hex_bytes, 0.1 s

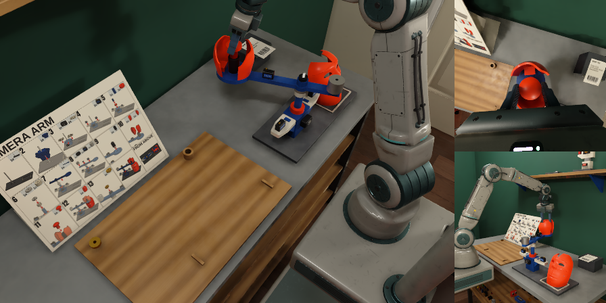R 21 650 907, -25 97 7, 31 1 95, 45. Base. Camera 946, 0 78 63, 100 0 0

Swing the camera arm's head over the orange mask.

7F48708067E181088F9DC800800800
